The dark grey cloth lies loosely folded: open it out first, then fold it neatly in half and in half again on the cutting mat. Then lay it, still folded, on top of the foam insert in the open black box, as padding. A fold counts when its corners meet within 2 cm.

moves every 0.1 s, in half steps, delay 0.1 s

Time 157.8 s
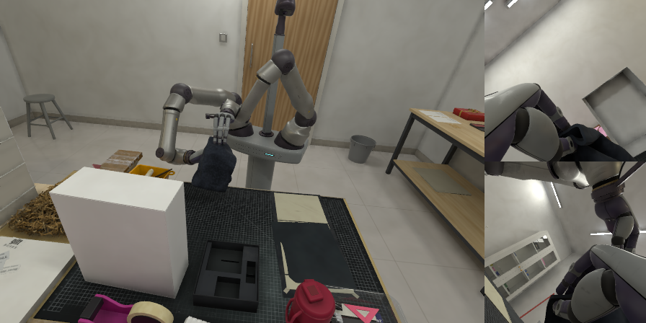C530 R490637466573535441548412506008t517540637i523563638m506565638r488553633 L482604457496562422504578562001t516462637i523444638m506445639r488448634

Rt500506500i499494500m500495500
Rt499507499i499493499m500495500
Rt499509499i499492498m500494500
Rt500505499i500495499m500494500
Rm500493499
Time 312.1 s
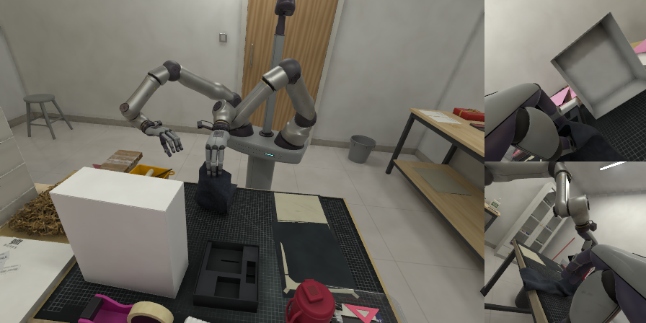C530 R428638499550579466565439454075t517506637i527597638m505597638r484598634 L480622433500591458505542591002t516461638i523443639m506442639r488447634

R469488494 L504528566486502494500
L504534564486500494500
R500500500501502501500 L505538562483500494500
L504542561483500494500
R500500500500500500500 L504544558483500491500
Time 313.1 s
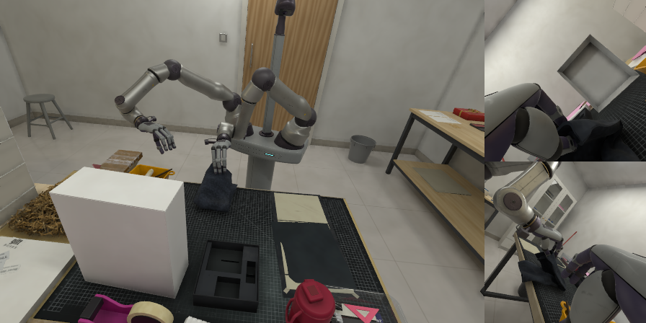C530 R422636498546583467567444452075t517506637i527597638m505597638r484598634 L483642465510570429515570570002t516460638i523442639m505441639r488447634

L504540541489498491500
L503530531490498493500
L501518518
hold
L500500500500500500500
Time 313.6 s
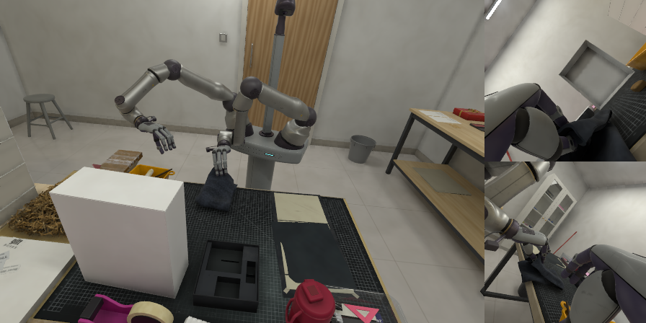C530 R422636498546583467567444452075t517506637i527597638m505597638r484598634 L484650474514562423518575564002t516460638i523442639m506441639r488447634

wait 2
L506502500499500496500
L513504501497500494500
L520508506496500493500
L524512510496500493500
L523518511496498493500
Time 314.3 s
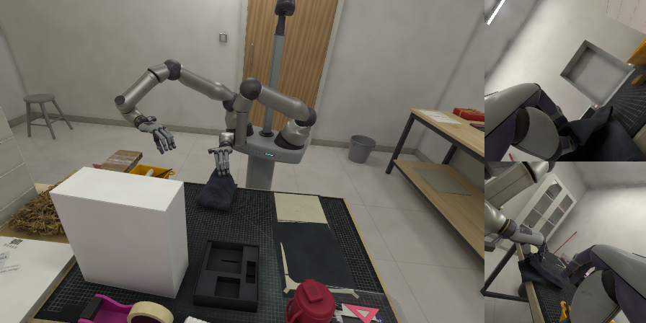C530 R422636498546583467567444452075t517506637i527597638m506597638r484598634 L487651475516560422522575562002t516460638i523442639m505441639r488447634

L518520510494498494500
L508520509496498496500
L500520506
L493518504
L489516503
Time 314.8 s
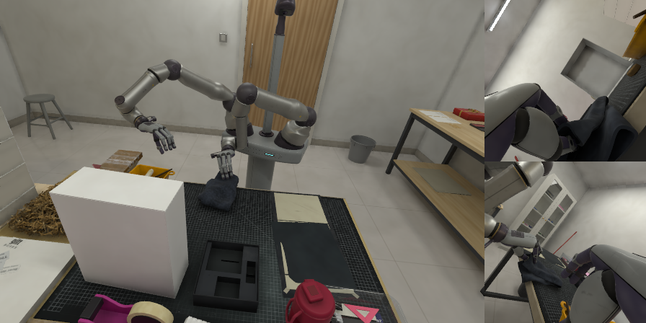C530 R422636498546583467567444452075t517506637i527597638m505597638r484598634 L490656477520557420524576560002t516460638i523442639m506441639r488447634

L486512503
L486510503
L489508503
L493506501
hold
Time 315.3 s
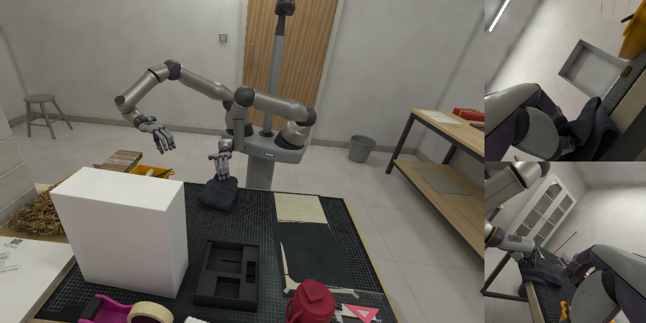C530 R422636498546583467567444452075t517506637i527597638m506597638r484598634 L487659478520557420524576560002t516460638i523442639m506441639r488447634

hold
hold
L504488499
L511476500499502501500
L516470501
L517472503
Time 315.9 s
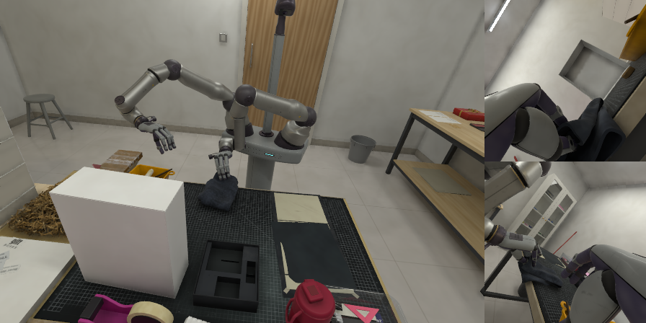C530 R422636498546583467567444452075t517506637i527597638m505597638r484598634 L488657477519557420524577560002t516460638i523442639m506441639r488447634

L521476504501502496500
L524486507501504493500
L521496507501504493500
L514506506500502494500
L506510503500500497500
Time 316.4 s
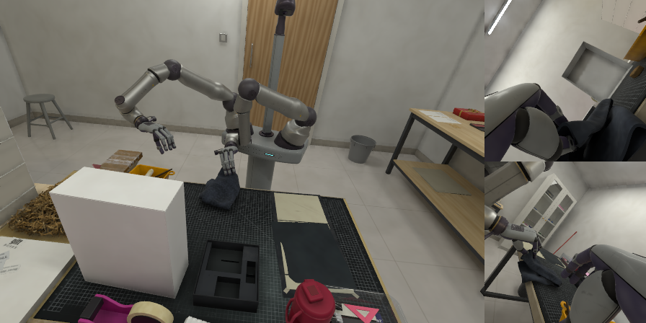C530 R422636498546583467567444452075t517506637i527597638m506597638r484598634 L493652479519557420528575560002t517460638i523442639m505441639r488447634

L499514501
L492514503
L487516501
L484516501
L482516501500498503500
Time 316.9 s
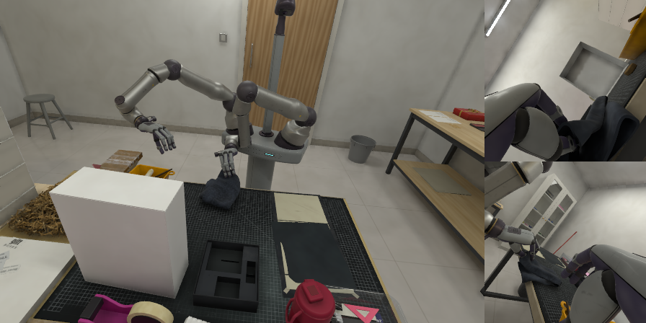C530 R422636498546583467567444452075t517506637i527597638m505597638r484598634 L492655480519556420529575559002t517460638i523442639m505441639r488447634

L482514501
L482512501500500503500
L483510503500500503500
L487508501
L492506500499500501500
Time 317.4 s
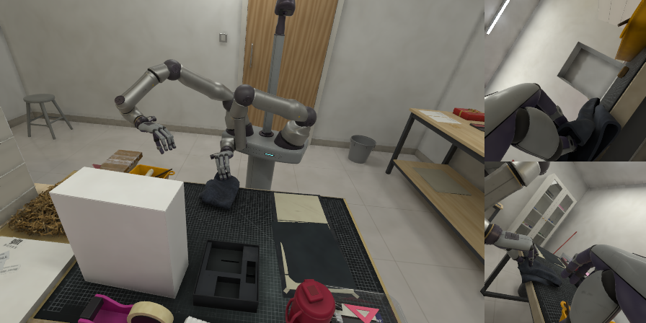C530 R422636498546583467567444452075t517506637i527597638m506597638r484598634 L488659480519557420526576560002t516460638i523442639m506441639r488447634

L497502500
hold
hold
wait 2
L500500500500498500500t502476491i499514494m500508496
Lt501486494i500506497m500501497r499493501
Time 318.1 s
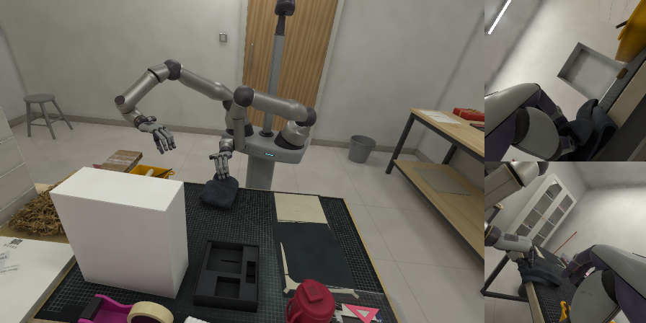C530 R422636498546583467567444452075t517506637i527597638m505597638r484598634 L487660480519556420525576559002t516460638i523442639m506441639r488447634

L499500499501498499500t500503498i501489501m500489499r498483501
L499498496t500515499i502482499m500482499r498481500
L499496496t500517500i502482499m500483499r498481500
L499496496m500490499r499489499
L499496496t500505500i500497499m500498500
